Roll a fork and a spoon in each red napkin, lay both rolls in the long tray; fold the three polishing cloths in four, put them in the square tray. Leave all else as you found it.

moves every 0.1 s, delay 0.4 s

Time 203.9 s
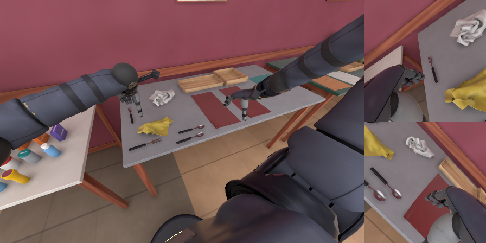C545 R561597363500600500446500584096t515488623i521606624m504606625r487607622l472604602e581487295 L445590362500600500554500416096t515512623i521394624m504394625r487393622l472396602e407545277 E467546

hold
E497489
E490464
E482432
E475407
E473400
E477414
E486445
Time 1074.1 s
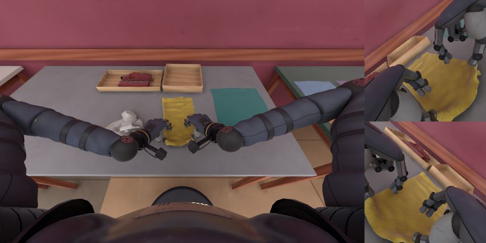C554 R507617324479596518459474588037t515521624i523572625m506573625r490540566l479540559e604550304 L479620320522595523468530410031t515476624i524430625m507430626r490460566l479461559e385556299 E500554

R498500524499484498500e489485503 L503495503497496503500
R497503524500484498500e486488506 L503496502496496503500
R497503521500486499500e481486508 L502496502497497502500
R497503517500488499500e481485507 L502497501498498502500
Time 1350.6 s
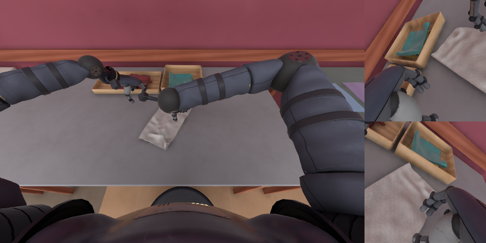C554 R492613341500600501526499597040t515519624i524575625m506575625r490540566l479539560e564546320 L443606364500600500431500427046t515484624i524422625m506423625r490460566l479461560e374546287 E500554

hold
R500503500
R500507500
R500510500
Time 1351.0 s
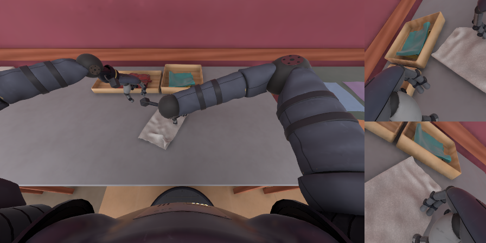C554 R492618340500600501528499596041t515519624i524575625m506575625r490540566l479539560e563547320 L443604364500600500431500427046t515484624i524422625m506423625r490460566l479461560e374546287 E500554

R500511500
R500508500
R500505500
R500503500
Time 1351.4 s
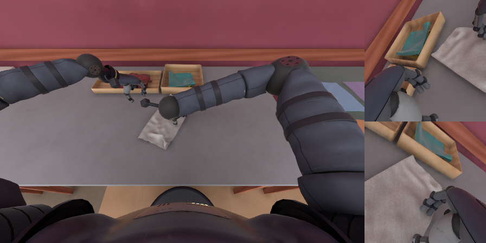C554 R492619340500600501528499596041t515519624i524575625m506575625r490540566l479539560e562548320 L443604364500600500431500427046t515484624i524422625m506423625r490460566l479461560e374546287 E500554

hold
hold
Rt500505500i500496500m500496500
Rm500495500
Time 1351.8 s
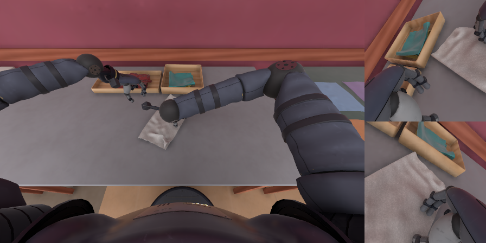C554 R492623341500600501528499596042t515518624i524575625m506575625r490540566l479539560e562551320 L443604364500600500431500427046t515484624i524422625m506423625r490460566l479461560e374546287 E500554

Ri500495500
R501503501t500505500i500495500m500495500
Ri500495500m500495500
Rt501505500i500495500
R501503501t501505500i500495500m500496500
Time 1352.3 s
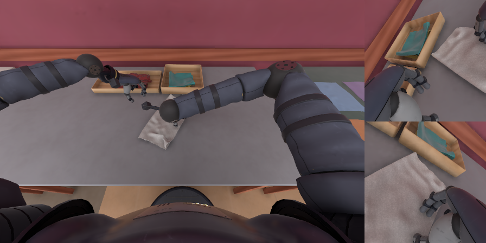C554 R492623341500600501528499596036t515521624i524572625m506572625r490540566l479539560e562551320 L443604364500600500431500427046t515484624i524422625m506423625r490460566l479461560e374546287 E500554

Rt501505500i500495500m500496500
R501503501t500505500i500495500m500496500
Rt500506500i500495500m500496500
R501503501t500506500i500495500m500496500
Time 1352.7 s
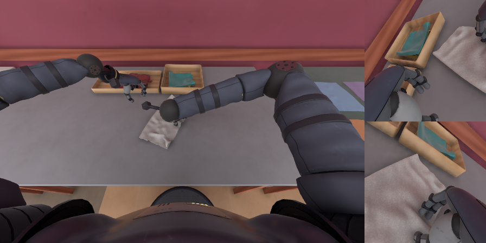C554 R492623341500600501528499596028t514524624i524566625m506566625r490540566l479539560e562551320 L443604364500600500431500427046t515484624i524422625m506423625r490460566l479461560e374546287 E500554

Rt500506500i500495500m500496500
Rt501506500i500494500m500496500
Rt501507499i500494499m500496500
Rt501507499i500493499m500495500
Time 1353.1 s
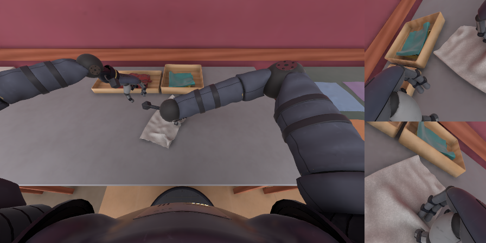C554 R492623341500600501528499596018t515528625i524560626m506562625r490540566l479539560e562551320 L443604364500600500431500427046t515484624i524422625m506423625r490460566l479461560e374546287 E500554

Rt500507499i499494499m500495500
Rt500501500m500495500
Ri499495499m500495500
Rm500494500
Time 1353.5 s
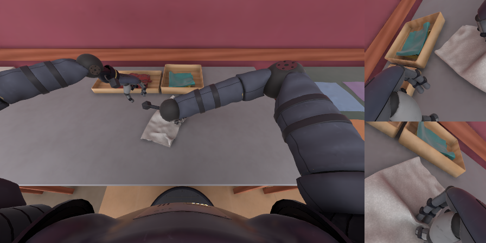C554 R492622341500600501528499596007t515533625i524554626m506557625r490540566l479539560e562551320 L443604364500600500431500427046t515484624i524422625m506423625r490460566l479461560e374546287 E500554

Rt500505499i499498499m500498499
Rt501512497i498496499m500496498r500500499l500500499
Rt501519494i498493497m499494496r500500497l500500497
Rt502523492i497491496m499491495l501500497
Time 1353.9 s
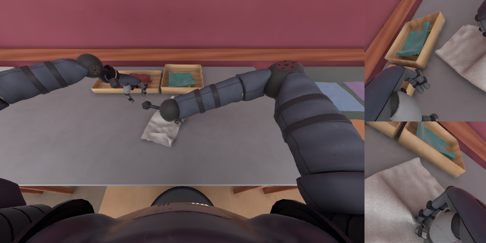C554 R492622341500600501528499596003t515533625i524550626m506552626r490540566l479539560e562551320 L443604364500600500431500427046t515484624i524422625m506423625r490460566l479461560e374546287 E500554

Rr500500497
Rr500500497l501501498
Rr500500497l500500498
Rr500500497l500500498
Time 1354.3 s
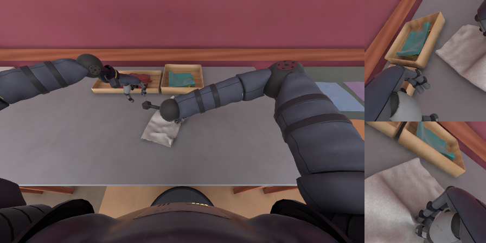C554 R492622341500600501528499596000t515535625i524550625m506551626r490540565l479540559e562551320 L443604364500600500431500427046t515484624i524422625m506423625r490460566l479461560e374546287 E500554

R501502499501500501500i498490496r500500497l500500498 L501501500
R501500499502499503500l500501498 L502501499
R502498499502497506500r500501497l500501498 L504501498
R502495499503496508500l500501498 L506501498499500499500
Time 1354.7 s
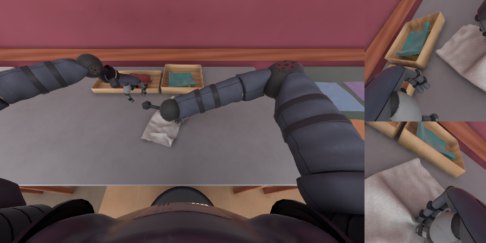C554 R492622341500600501528499596000t515535625i523550625m506550625r490540561l479540556e562551320 L443604364500600500431500427046t515484624i524422625m506423625r490460566l479461560e374546287 E500554

R502493498504495509500l500501498 L507501497
R502494498505495509500r499501499e519498496 L507501497499500498500
R502495499505496509500 L507501497
R502495499505496509500r499502499 L506500497499499499500
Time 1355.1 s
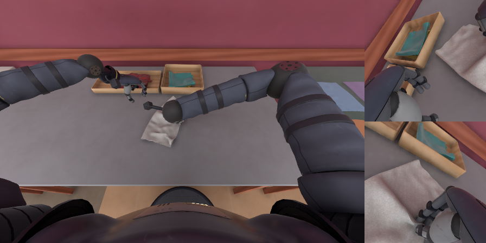C554 R493622341495600503526498597000t515535625i524550625m506550625r490541558l479541553e566551320 L444605363500600500431500427046t515484624i524422625m506423625r490460566l479461560e374546287 E500554

R503496499505496509500 L506500497499499499500
R503497499505496509500 L507501497500500498500
R502496499505495509500 L507501497500500498500
R502496499506495508500 L506501497
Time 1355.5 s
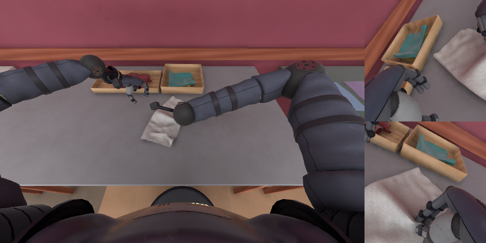C554 R493619341481598509520494598000t516535625i524550625m506550625r490542556l478542551e574550318 L447605362503600499431501427046t515484624i524422625m506423625r490460566l479461560e375546288 E500554

R502497499505497507500 L505501498499500499500
R502498499503498506500 L504501498
R501498499502498504500e507499497
hold
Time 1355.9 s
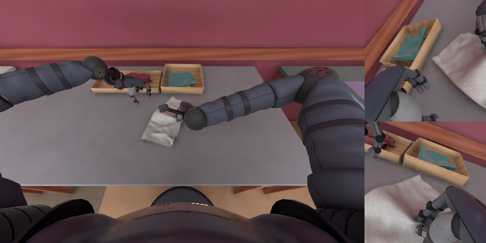C554 R493617340467593515514489598000t516535625i524550625m506550625r490543556l478542551e583553315 L450605361505600498432502427046t515484624i524422625m506423625r490460566l479461560e375546288 E500554

hold
hold
hold
hold
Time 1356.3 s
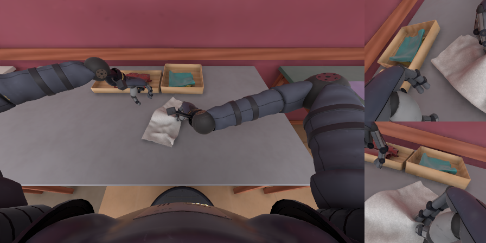C554 R493615340459589519511485598000t516535625i524550625m506550625r490543556l478542551e588554313 L451605360506600497432502427046t515484624i524422625m506423625r490460566l479461560e375547289 E500554

L505501497500499500500t500498500i500501500e501494502
L509503495501498501500t500493499i500503500m500502500r500500499l500500499
L513505493501497501500t500497500i500501500m500501500r499500500l501500500
L515507491501496501500t500501500
L516505492501496502500r500500501
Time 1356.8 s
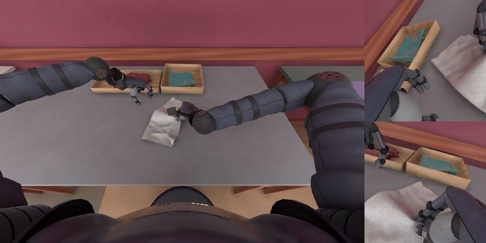C554 R493615340458589519511484598000t516535625i524550625m506550625r490543556l478542551e588554313 L451605360506600497432502426046t515484624i524422625m506423625r490460566l479461560e375547289 E500554

L516505492501497502500
L516505491501497502500
L516506491501496502500
L515508492501497502500
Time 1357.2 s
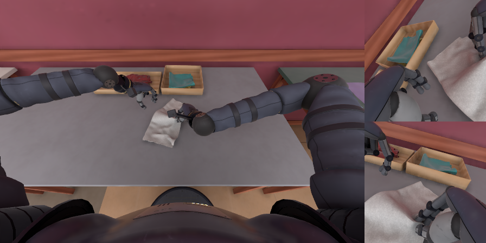C554 R493618340458589519511484598000t516535625i524550625m506550625r490543556l478542551e587555313 L457610356504600499436502423042t515481624i524424625m506424625r490460566l479461560e376547290 E500554

L513510493501498501500
L509513494e506504506
R500500500 L506517496500499500500
L503518498
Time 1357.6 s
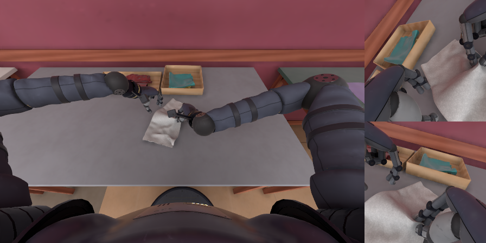C554 R493618340458589519511484598000t516535625i524550625m506550625r490543556l478542551e587555313 L464612353501600500440501420043t515482624i524424625m506424625r490460566l479461560e380548294 E500554

L502517499
L501513500
L500509500
hold
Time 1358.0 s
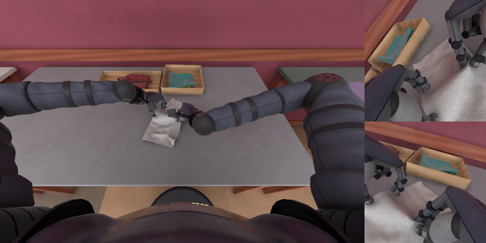C554 R493617340458589519511484598000t516535625i524550625m506550625r490543556l478542551e587555313 L468618351501600501442501419043t515482624i524424625m506424625r490460566l479461560e382550297 E500554

L500501500
hold
hold
Lt500496500i500504500m500504500
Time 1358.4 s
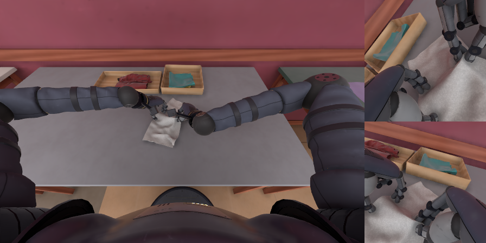C554 R493617340458589519511484598000t516535625i524550625m506550625r490543556l478542551e587555313 L468623351501600501442501419043t515482624i524424625m506424625r490460566l479461560e383553298 E500554

Lt500495500i500505500
Li500505500m500504500
L500500501t500496500i500505500m500504500
Lt500496500i500505500m500504500
L501500501t500496500i500505500m500504500
Lt500496500i500505500m500504500
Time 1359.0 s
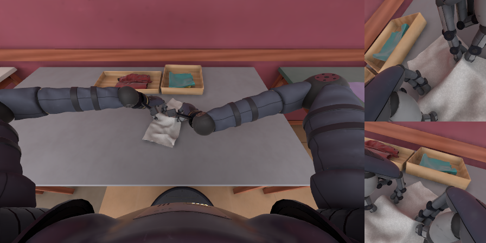C554 R493617340458589519511484598000t516535625i524550625m506550625r490543556l478542551e587555313 L468623351501600501442501419036t515479624i524428625m506427625r490460566l479461560e383553298 E500554

L501500501t500496500i500505500m500504500
Lt500496500i500505500m500504500
Lt500495500i500505500m500504500
Lt500495500i500506500m500504500
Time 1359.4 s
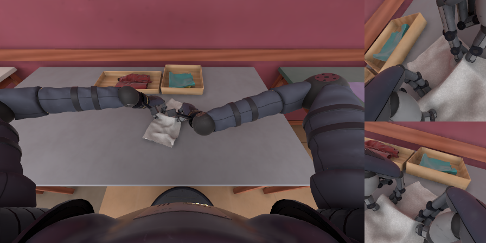C554 R493617340458589519511484598000t516535625i524550625m506550625r490543556l478542551e587555313 L469623351501600501442501419027t515475624i524433625m506432625r490460566l479461560e383553298 E500554

Lt500495500i500506500m500504500
Lt500495500i500506500m500504501
Lt500495500i500506500m500504501
Lt500495500i500507500m500505500
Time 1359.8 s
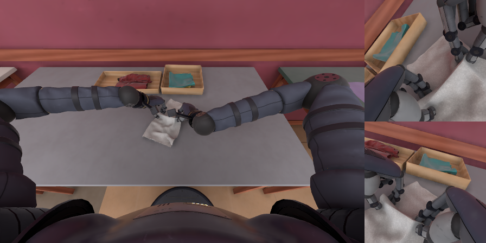C554 R493617340458589519511484598000t516535625i524550625m506550625r490543556l478542551e587555313 L469623351501600501442501419016t515470625i524439626m506437625r490460566l479461560e384553298 E500554

Lt500494500i499507499m500506500
Lt500493499i499507498m500506499
Lt500497499m500507499
Lm500508499
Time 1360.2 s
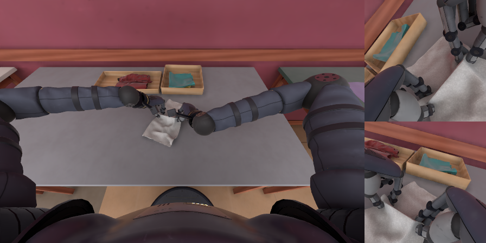C554 R493617340458589519511484598000t516535625i524550625m506550625r490543556l478542551e587555313 L469623351501600501442501419006t515465625i524446626m506442626r490460566l479461560e384553298 E500554

Li499502500m500508499
Lt501489497i498503499m500504497r500500499
Lt501482495i497507497m499506495r500500497l500500498
Lt502475492i497509496m499509494l500500497
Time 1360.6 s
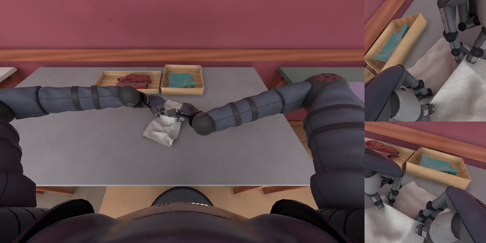C554 R493617340458589519511484598000t516535625i524550625m506550625r490543556l478542551e587555313 L469623351501600501442501419003t515466626i525450626m506446627r490460566l479461560e384553298 E500554

Li497510496r500500497
R500499500 L500501500r500500497l501500497
R500495501499500498500 L499496500499501499500r500500497
R500489501498499495500 L499490500498501497500r500500497l501499498
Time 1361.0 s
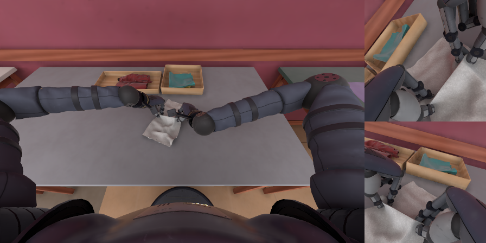C554 R493617340458589519511484598000t516535625i524550625m506550625r490543556l478542551e587555313 L469623351501600501442501419002t514466625i524451625m507448626r490460564l479461558e384553298 E500554

R500484500498499494500 L498484500498501496500r500500497l500500498
R499481499498499494500 L498479500498502495500l500500498
R500480499500499494500e493478502 L499477500498502495500r500499498l500500498e495488493
R500479500501500495500e493478501 L499478500499502495500r500499498l500499498e495488494
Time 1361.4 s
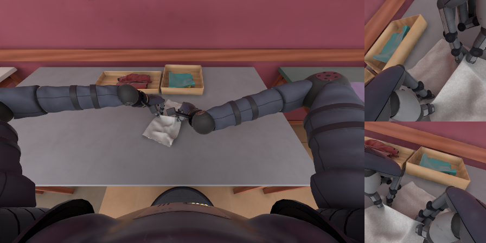C554 R493615340460590518511485598000t516535625i524550625m506550625r490543556l478542551e587554313 L469621351502600500441501419001t514465626i524451625m508448626r490460561l479461555e383553298 E500554

R500480500501500495500 L499478500500502495500t502476492
R500480500501500495500 L499478500501502496500r499499499l500499499
R500480500501500495500 L499478500502502496500l500499499
R500480500502500495500 L500478500502502496500r500499499
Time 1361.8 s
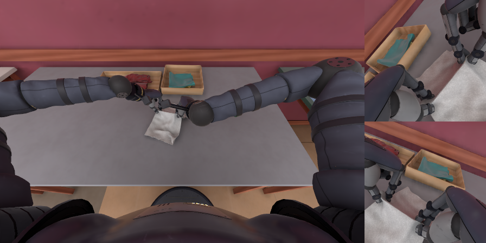C554 R494607340469593516508485599000t516535625i524550626m506550625r490543556l478542551e585546314 L469613351509600497439503421001t515465626i524451625m508448626r490460558l479461552e381549295 E500554

R500480501502499496500e496483498 L500478500502501496500r500498499l500499500
R500480501502499496500e497481497 L499478500502501495500
R501481503503498497500 L500478500502501495500
R502481505504497498500 L500478501503500496500m497510495
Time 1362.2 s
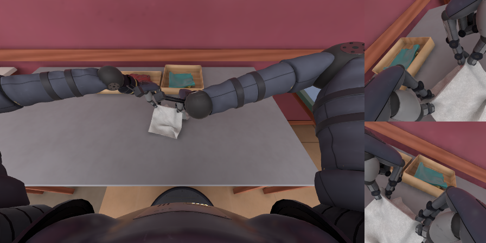C554 R494599340476595518507483598000t516536625i524550626m506550625r490543556l478542551e582538314 L468603351516599499437509423001t515465626i524450625m508448626r490459557l478459551e378546292 E500554

R503482507504497498500 L501478502504498497500
R503482507504496498500 L502478503505496498500
R503482507505496498500 L502478504506495498500e499491497
R504482507505496498500 L501479504506495498500
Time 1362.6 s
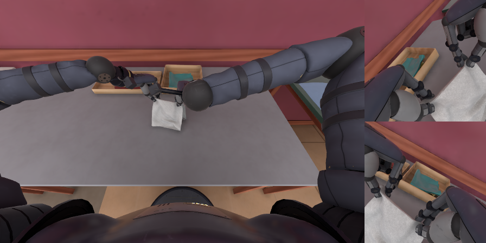C554 R494590342480596522504479598000t516536625i524550626m506550625r490543556l478542551e581531313 L469593351522597502437516424001t515465626i524450625m508448626r490457556l478458551e376544289 E500554

R504482507505496499500t501520493 L501479504506495498500
R503484507505496499500e508491493 L502480504505496498500
R502487505504497499500 L502484503504497498500
R502491503502498499500 L501489502503498499500
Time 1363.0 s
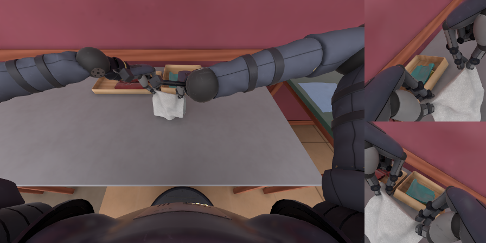C554 R495582345482595527497472596000t516536625i524550626m506550625r490543556l478542551e584527311 L469583353525596511443524422001t514465626i524450626m505448626r490457556l478458551e375542287 E500554

R501496502501499499500
L500499500
hold
hold
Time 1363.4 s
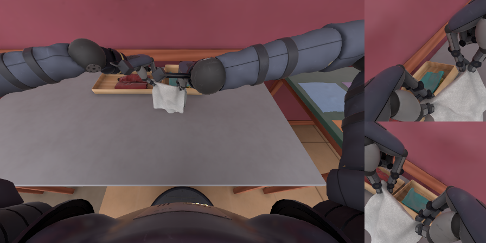C554 R496575348482593532492466594000t516536625i525550626m506550625r490543556l478542551e587523308 L470575355527594520448531421001t514465626i524450626m505448626r490457556l478458551e374540286 E500554

hold
hold
hold
hold
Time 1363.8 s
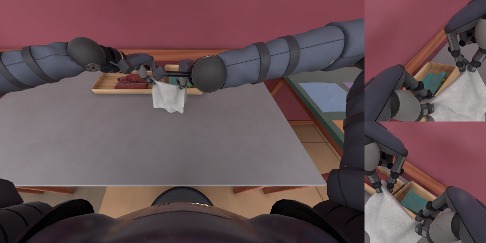C554 R497575348482593532491466594000t516536625i525550626m506550625r490543556l478542551e587523308 L470574355527594520448532420001t514465626i524450626m505448626r490457556l478458551e374539286 E500554

hold
hold
hold
hold
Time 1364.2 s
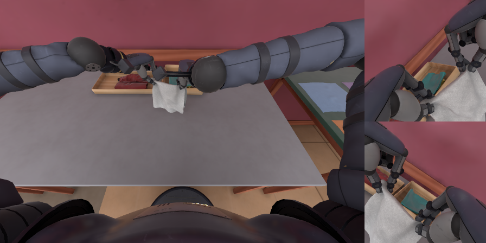C554 R497575348482593532491466594000t516536625i525550626m506550625r490543556l478542551e587523308 L470574355527594520448532421001t514465626i524450626m505448626r490457556l478458551e374539286 E500554

hold
hold
hold
hold
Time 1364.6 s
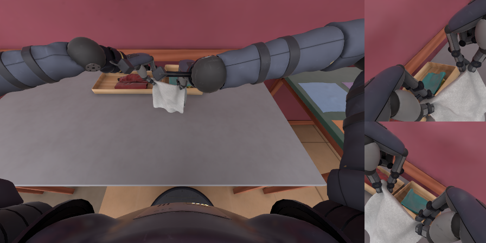C554 R497575348482593532491466594000t516536625i525550626m506550625r490543556l478542551e587523308 L470574355527594520448532421001t514465626i524450626m505448626r490457556l478458551e374539286 E500554

hold
hold
hold
hold
hold
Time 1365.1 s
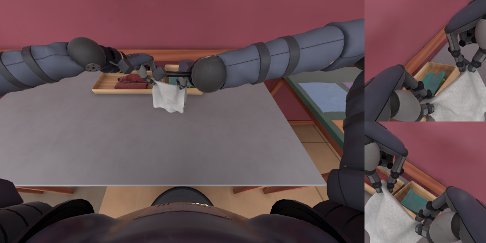C554 R497575348482593532491466594000t516536625i525550626m506550625r490543556l478542551e587523308 L470574355527594520448532421001t514465626i524450626m505448626r490457556l478458551e374539286 E500554

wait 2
R502498505501499500500 L501498505501498500500
R504496512503497500500 L503496510503497499500
R506495517504496500500 L505494514504497499500
R508493521504496499500 L506493517504496499500
R508493522504496499500 L506492518504495499500
R507493522504495499500e509501495 L506493518505495499500
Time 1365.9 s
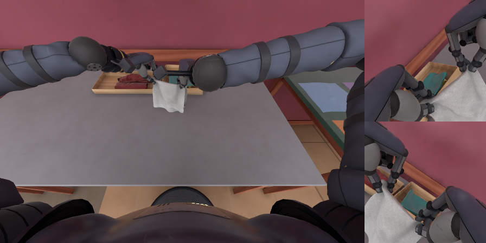C554 R497574350482593533490465593000t517536625i525550626m506550625r490543556l478542551e588523308 L471574357527594522450533420001t514465626i524450626m505448626r490457556l478458551e375539287 E500554

R507493522505495499500e508500495 L506493518505496499500
R507492523505496500500e508502496 L506493518505496499500
R507494523504496500500 L505494519505496499500
R506496523504497499500 L505496520504497500500e510498510
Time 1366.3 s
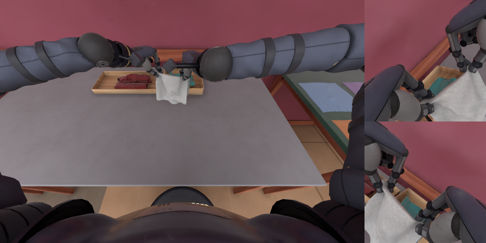C554 R500571359481591537483460590000t517536625i525550626m506549625r490543556l478542551e592525306 L473571365527592529456539419001t514465626i524450626m505448626r490457556l478458551e378539291 E500554

R506497524505497499500 L505498520504497500500e510499510
R505498523504497499500 L504498520504497499500e509502509
R505498523504498499500 L504499519504498499500
R504498524504498498500 L504499519504498500500
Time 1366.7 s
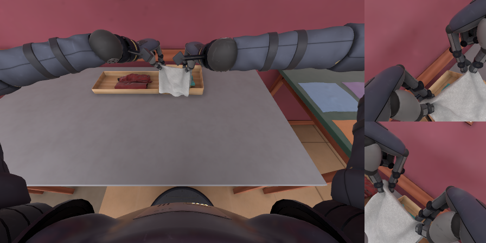C554 R503568369480589542477454586000t517536625i525550626m506549625r490543556l478542551e595526304 L476568373526589537461545420001t514465626i524450626m505448626r490457556l478458551e382540296 E500554

R504499524504498498500 L504498520504498500500
R505499523504498499500e497502503 L504498520504498499500
R505499523504498499500 L503499520504498499500
R504498522504498499500 L503499519504498500500
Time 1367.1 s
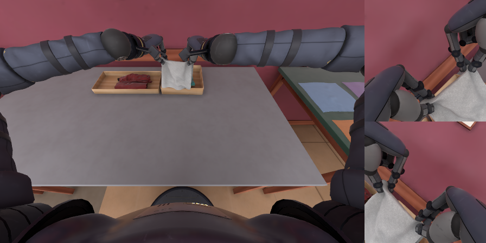C554 R505567380480586546473450582000t517536625i525550626m506549625r490543556l478542551e595527305 L478567383525587543464549421001t514465626i524450626m505448626r490457556l478458551e387540300 E500554

R503499517503499499500 L503499515503498500500
R503499512502499499500 L502499509502499499500
R502499505 L500499504
hold
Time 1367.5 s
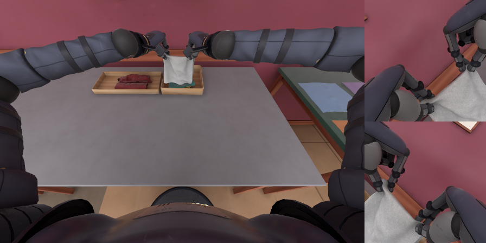C554 R507567391480584550469446578000t517537625i525550626m506549625r490543556l478542551e594529306 L480567392524584549467554423001t514465626i524450626m505448626r490457556l478458551e392542305 E500554

L500499499
hold
hold
hold
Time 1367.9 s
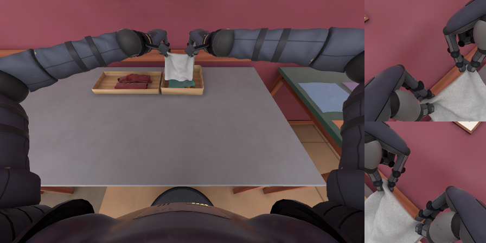C554 R508567395480583552467445577000t517537625i525550626m506549625r490543556l478542551e592530307 L480567396524583551468556423001t514464626i524450626m505448626r490457556l478458551e394544307 E500554

hold
hold
hold
hold
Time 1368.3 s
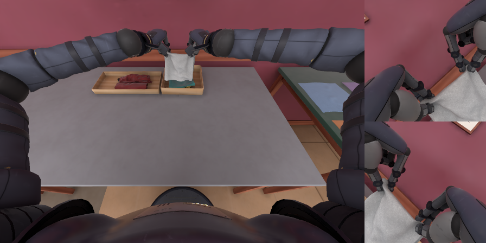C554 R508567395480583552468444577000t517537625i525550626m506549625r490543556l478542551e593530307 L480567396523583551468556424001t514465626i524450626m505448626r490457556l478458551e394544307 E500554

hold
hold
hold
hold
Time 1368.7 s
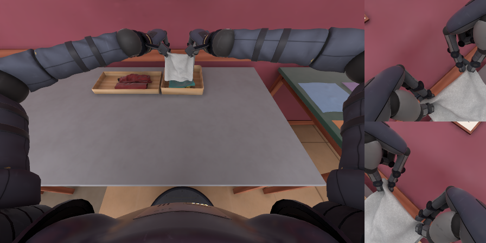C554 R508567395480583552468444577000t517537625i525550626m506549625r490543556l478542551e593530307 L481567396524583551468556424001t514465626i524450626m505448626r490457556l478458551e395544307 E500554

hold
hold
hold
hold
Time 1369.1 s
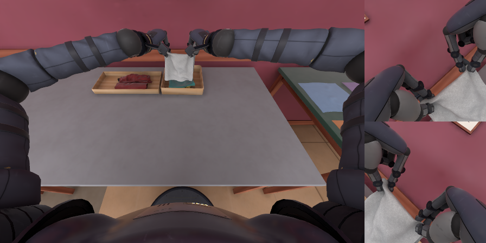C554 R508567395480583552468444577000t517537625i525550626m506549625r490543556l478542551e593530307 L480567396524583551468556424001t514465626i524450626m505448626r490457556l478458551e395544307 E500554

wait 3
R501500506501500500500 L500500505501500500500
R501500512502500500500 L501500511
R502500516502500500500 L501500516502500500500
R502500519502499500500 L502500519503500500500e510499506
R502500520503499500500e492503505 L502500520503499500500
